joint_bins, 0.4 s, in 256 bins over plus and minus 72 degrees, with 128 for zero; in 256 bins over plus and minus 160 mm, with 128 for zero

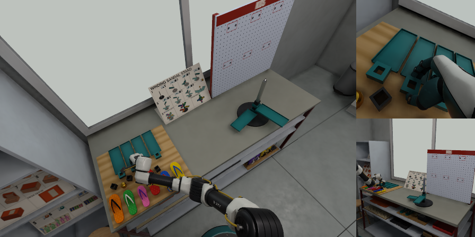R joints 28 31 65 7 -57 61, 570 -546 30, 29 14 -95, 48 -88 1, 38, tips 15 21 124, 24 72 125, 7 75 125, -10 40 66, -21 39 60. Torso joints 330. Base. Camera 173 -141 1025, 10 -60 -79, -99 0 -12

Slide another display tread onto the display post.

128 129 130 129 126 128 51 130 149 118 126 115 124 128 117 124 128 128 124 129 129 124 128 128 128 128
